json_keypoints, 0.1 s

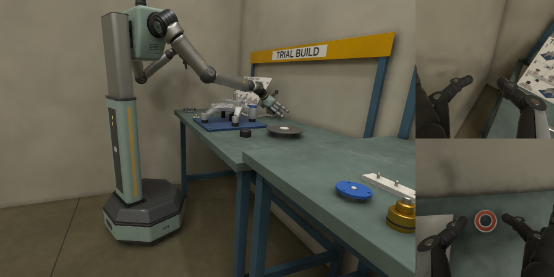R 741 -534 818, 63 -28 -73, -38 -92 2, 56, tips 0 -38 144, 23 103 129, 0 36 146, -23 99 133. L 612 191 1120, 85 6 -53, 7 -100 1, 39, tips 0 29 145, 23 -103 129, 0 -28 147, -23 -102 129. Base. Camera -650 -1424 1088, 63 73 -28, 76 -65 1
{"right": {"points": [665.4, -501.0, 904.7, 755.7, -498.7, 816.9, 726.5, -569.4, 818.4], "thumb": [0.0, -37.9, 144.3], "index": [23.0, 102.7, 128.9], "middle": [0.0, 36.3, 146.3], "ring": [-23.0, 98.6, 132.7]}, "left": {"points": [510.8, 183.7, 1183.9, 614.6, 161.1, 1120.8, 610.2, 220.2, 1120.2], "thumb": [0.0, 29.4, 144.6], "index": [23.0, -102.7, 128.9], "middle": [0.0, -27.6, 146.5], "ring": [-23.0, -102.4, 129.1]}, "base": [0.0, 0.0, 0.000]}

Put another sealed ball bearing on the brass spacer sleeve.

{"right": {"points": [665.6, -501.0, 893.6, 756.0, -498.8, 805.8, 726.8, -569.4, 807.3], "thumb": [0.0, -38.1, 144.3], "index": [23.0, 102.3, 128.8], "middle": [0.0, 36.5, 146.3], "ring": [-23.0, 102.3, 129.1]}, "left": {"points": [510.6, 183.5, 1184.0, 614.4, 160.9, 1120.8, 610.0, 220.0, 1120.2], "thumb": [0.0, 29.1, 144.5], "index": [23.0, -102.4, 129.6], "middle": [0.0, -26.8, 146.4], "ring": [-23.0, -102.3, 129.2]}}
